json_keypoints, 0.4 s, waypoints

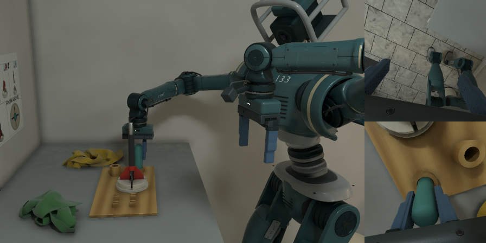R 476 -315 920, 0 0 -100, 94 -34 0, 31. L 315 272 1128, 0 0 -100, 0 -100 0, 110. Base. Camera 723 994 1401, -29 -92 -25, -95 30 1
{"right": {"points": [475.4, -315.3, 1040.1, 451.8, -306.6, 920.1, 499.4, -323.7, 920.2]}, "left": {"points": [315.5, 272.3, 1248.0, 315.5, 207.2, 1128.0, 315.4, 337.2, 1127.9]}, "base": [0.0, 0.0, 0.000]}

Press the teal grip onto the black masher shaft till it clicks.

{"right": {"points": [479.0, -302.9, 1118.6, 460.2, -296.3, 998.5, 498.8, -309.3, 998.7]}, "left": {"points": [315.3, 272.4, 1248.0, 315.3, 207.4, 1128.0, 315.2, 337.4, 1128.0]}, "base": [-0.1, -0.1, 0.000]}
